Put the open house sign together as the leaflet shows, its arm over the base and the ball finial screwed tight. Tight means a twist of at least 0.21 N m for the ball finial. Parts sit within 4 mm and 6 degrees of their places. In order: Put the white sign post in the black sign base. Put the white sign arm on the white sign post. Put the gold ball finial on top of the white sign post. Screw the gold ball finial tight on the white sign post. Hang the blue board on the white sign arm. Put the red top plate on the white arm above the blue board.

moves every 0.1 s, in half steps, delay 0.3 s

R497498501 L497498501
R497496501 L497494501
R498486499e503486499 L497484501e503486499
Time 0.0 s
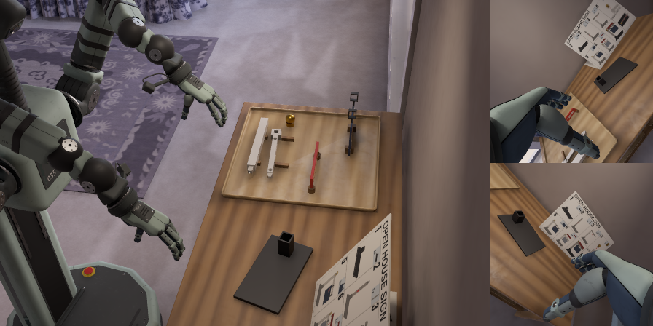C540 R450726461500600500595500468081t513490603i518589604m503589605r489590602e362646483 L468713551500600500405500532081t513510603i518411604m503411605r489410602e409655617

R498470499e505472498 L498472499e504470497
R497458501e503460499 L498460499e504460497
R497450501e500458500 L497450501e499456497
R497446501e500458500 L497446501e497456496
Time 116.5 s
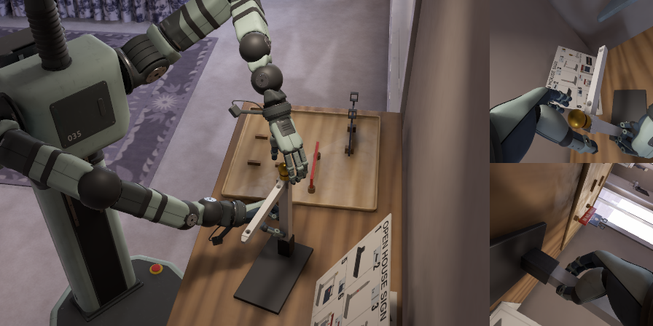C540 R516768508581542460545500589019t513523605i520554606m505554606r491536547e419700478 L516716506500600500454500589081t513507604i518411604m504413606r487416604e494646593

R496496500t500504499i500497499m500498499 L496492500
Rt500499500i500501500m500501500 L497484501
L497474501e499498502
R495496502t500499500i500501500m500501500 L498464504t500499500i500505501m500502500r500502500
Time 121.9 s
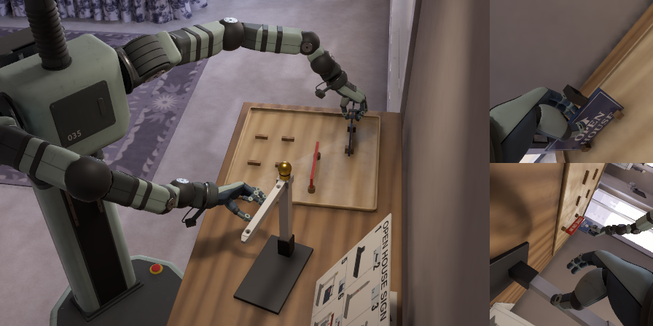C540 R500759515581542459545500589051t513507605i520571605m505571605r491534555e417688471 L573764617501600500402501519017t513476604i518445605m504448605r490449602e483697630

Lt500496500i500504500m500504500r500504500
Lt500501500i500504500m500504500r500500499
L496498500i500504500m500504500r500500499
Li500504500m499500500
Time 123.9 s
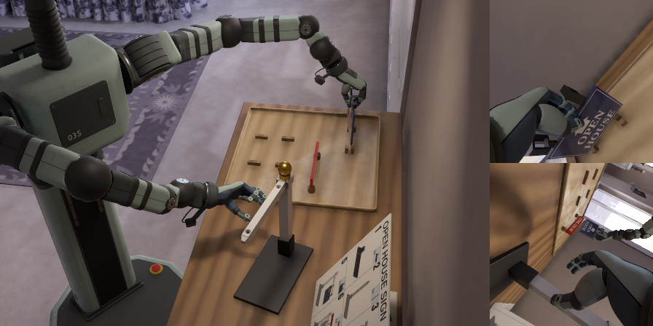C540 R500759515581541459545500589051t513507605i520571605m505571605r491534555e417688471 L572749613501600500402501519001t513470604i517456605m504457606r490457601e481695631

L464458399500506500500
L463460401500506500500
L463462401
L465462402499504502500
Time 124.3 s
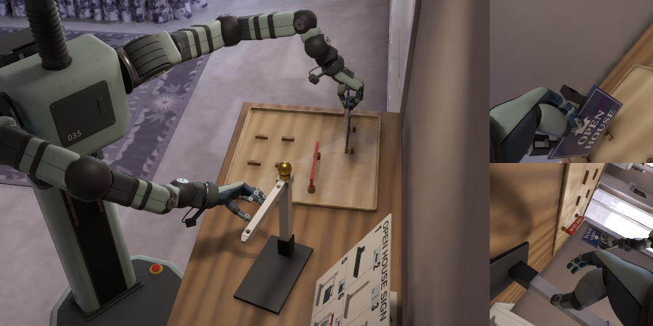C540 R500759515581542459545500589051t513507605i520571605m505571605r491534555e417688471 L567741599501600500402501522001t513470604i517456605m504457606r490457601e482694631

L465460402499506502500
L464460403500506500500
L465460406500506500500
L465460406500506500500
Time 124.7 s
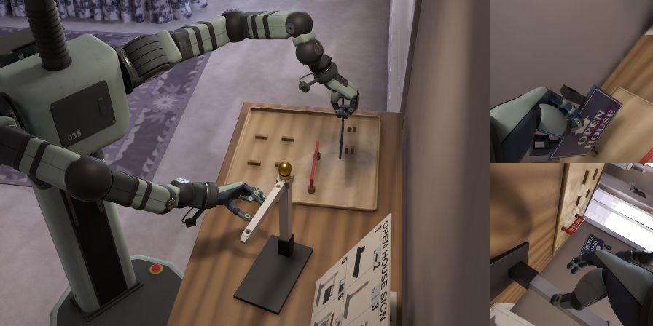C540 R500759515581542459545500589051t513507605i520571605m505571605r491534555e418688471 L559732574501600500403501526001t513470604i517456605m504457606r490457601e488688626

L466460404500506500500
L463460401500506500500
L464460399500506500500t499487496e518422424
L464458399499506502500e507410419
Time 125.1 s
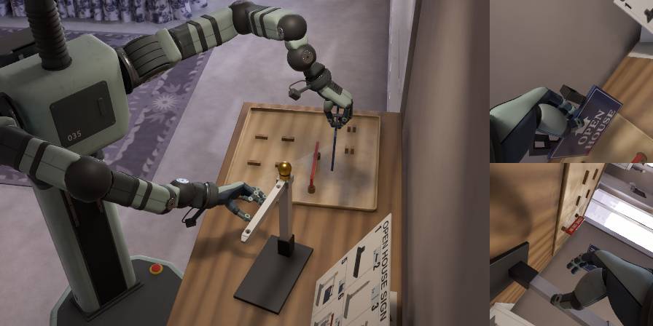C540 R500759515581542459545500589051t513507605i520571605m505571605r491534555e418688471 L552724554501600500405501530001t513470604i517456605m504457606r490457601e495676616

L466456404500504500500e499418418
L464460403500504500500e496436414
L464464403500506500500
L463474401498506499500
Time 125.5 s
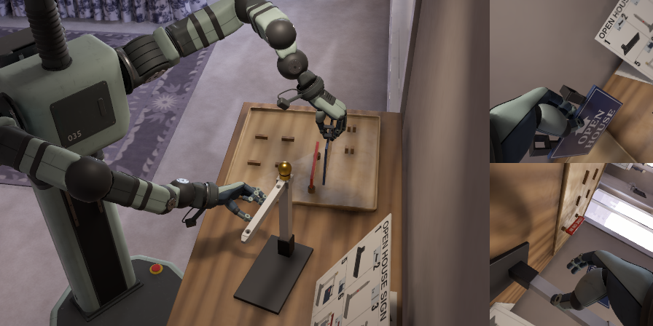C540 R500759515581542459545500589051t513507605i520571605m505571605r491534555e418688471 L544715532500600501406500534001t513470604i517456605m504457606r490457601e498660601

L460486402498506499500
L457500404500506500500
L452510405500506500500
L448518405500506500500
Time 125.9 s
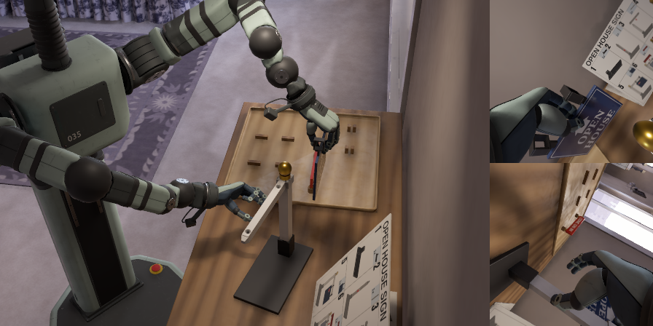C540 R500759515581542459545500589051t513507605i520571605m505571605r491534555e418688471 L537708510501600501407500538001t513470604i517456605m504457606r490457601e497648582

L447522406e484510408
L448524405498504499500
L451524406498506499500
L452524405500506500500
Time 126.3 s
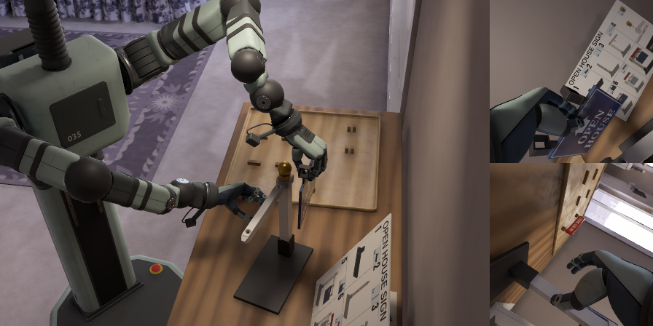C540 R500759515581542459545500589051t513507605i520571605m505571605r491534555e418688471 L529710492500600501409500541001t513470604i517456605m504457606r490457601e494645562

L452524405501506498500
L454524405499506497500
L457524409498506499500
L457524409500506500500
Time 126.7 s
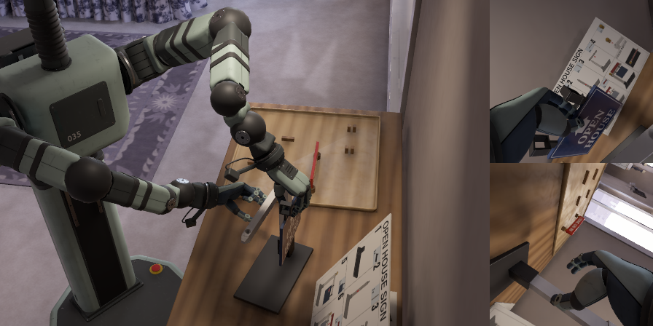C540 R500759515581542459545500589051t513507605i520571605m505571605r491534555e418688471 L517716469500600501411500545001t513470604i517456605m504457606r490457601e487648543

L452526409500506500500
L446528422
L440528439499504497500
L437528466498504499500
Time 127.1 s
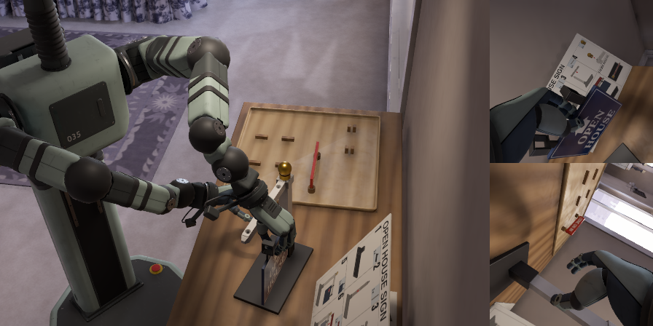C540 R500759515581542459545500589051t513507605i520571605m505571605r491534555e418688471 L508722448500600501413500549001t513470604i517456605m504457606r490457601e475656524

L434530491498504499500i500506497m500507496
L440530520
L451526539500502500500
L470516541500502500500e534490521
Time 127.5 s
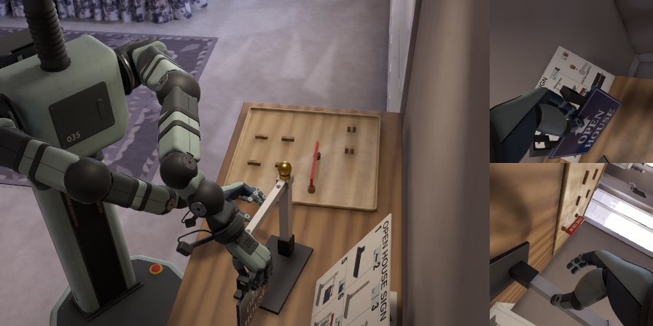C540 R500759515581542459545499589051t513507605i520571605m505571605r491534555e418688471 L496729434501600501414500552001t513470604i517456605m504457606r490457601e461665512

L484508534
L494504526
L501500516
L500498509
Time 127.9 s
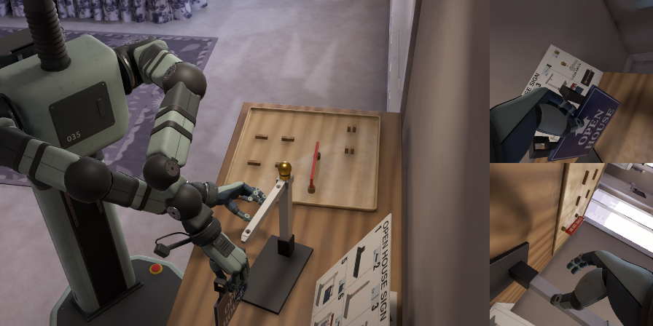C540 R500759515581541459545500589051t513507605i520571605m505571605r491534555e418688471 L486735440501600501415501553001t513470604i517455605m502457605r490457601e466662515

hold
hold
Lt498488496m501506497
hold
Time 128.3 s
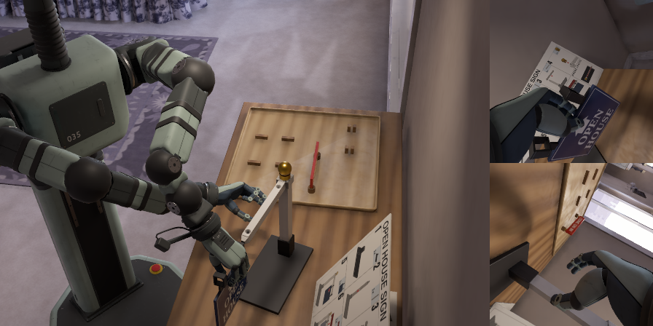C540 R500759515581542459545500589051t513507605i520571605m505571605r491534555e418688471 L486735443501600501415501553001t513470604i517455605m502457605r490457601e469661517

hold
L499498502502502501500
L500498504503504499500
L501498507504506497500
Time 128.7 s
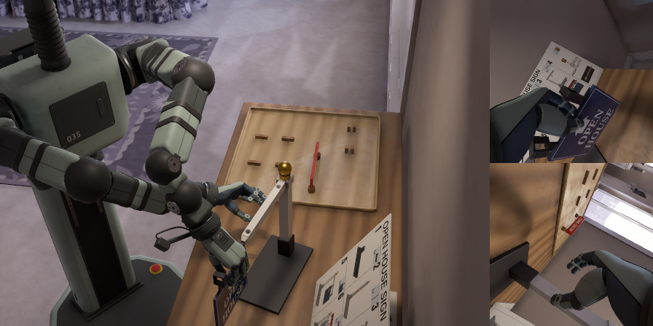C540 R500759515581541459545500589051t513507605i520571605m505571605r491534555e418688471 L486735444501600501415501553001t513470604i517455605m502457605r490457601e469661517

L500498509505508498500
L501498512505510498500
L501496512505508498500
L501498512504506497500
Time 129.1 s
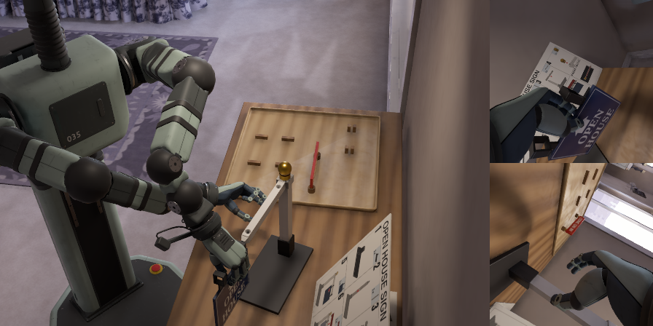C540 R500759515581542459545500589051t513507605i520571605m505571605r491534555e418688471 L486736444502600502417500555001t512470604i517455605m502457605r490457601e470661518

L501498512
L504498511
L504498511
L501498512
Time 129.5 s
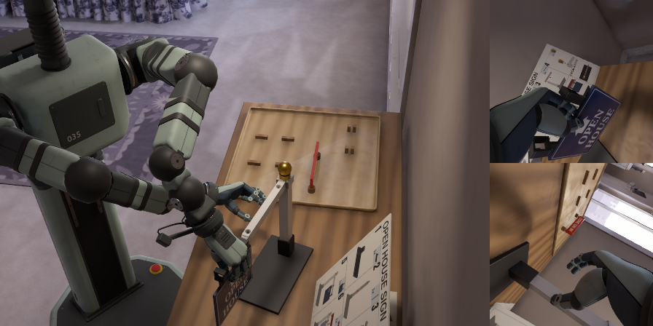C540 R500759515581542459545500589051t513507605i520571605m505571605r491534555e418688471 L487735446503600506420499560001t512470604i517455605m502457605r490457601e471660519

L501496512
L502496510
L501496507
L499496506
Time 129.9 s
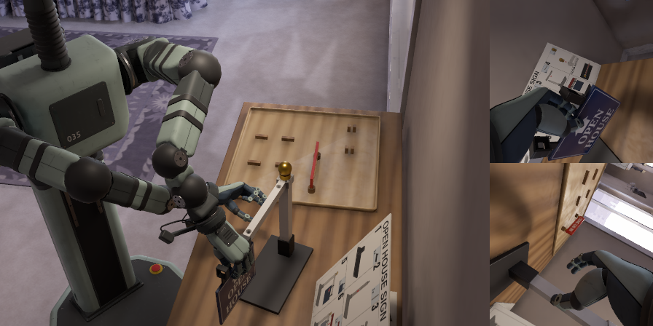C540 R500759515581542459545500589051t513507605i520571605m505571605r491534555e418688471 L488736448504600506420499561001t512470604i517455605m502457605r490457601e473659521

L499494506t498487495i500506498m501507496
L501494507
L501496507
L501498507
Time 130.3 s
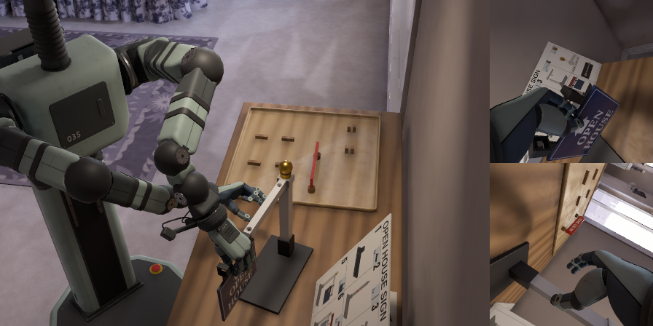C540 R500759515581542459545500589051t513507605i520571605m505571605r491534555e418688471 L488735450504600506420499561001t512470604i517455605m502457605r490457601e474658522

L502500505
L500500504
hold
hold
